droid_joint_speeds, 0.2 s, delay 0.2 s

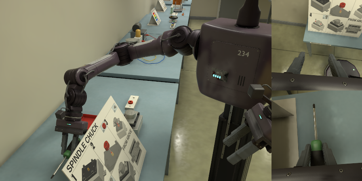R joints 34 67 -36 87 -60 -8 -114, 565 -394 107, 44 23 -87, 45 -89 0, 27. L joints 101 74 -80 131 -65 14 -82, 438 142 336, 32 -52 -79, -85 -53 0, 55. Torso joints 781. Base. Camera 953 284 741, -67 -59 -45, -66 75 0

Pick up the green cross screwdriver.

[-0.01, 0.01, 0.00, 0.02, 0.00, 0.00, 0.01, 1.00, 0.00, 0.00, 0.00, 0.00, 0.00, 0.00, 0.00, 0.50, 0.000, 0.000, 0.000, 0.00]
